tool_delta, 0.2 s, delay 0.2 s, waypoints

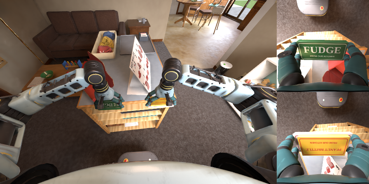R 121 441 268, 0 100 0, -100 0 -5, 112, tips 19 -76 125, 19 75 125, -19 75 126, -19 -76 125. L -156 442 253, 0 100 0, -100 0 -5, 112, tips 18 68 130, 19 -70 129, -19 -70 129, -19 67 130. Base. Head -3 53. Camera 1417, 0 80 60, 100 0 0

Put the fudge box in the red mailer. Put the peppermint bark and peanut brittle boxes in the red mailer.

R500501499t500511505i500480507m500481507r500523508 L500501500500500500495t500485505i500521506m500526507r500480505 B495619470 E505499
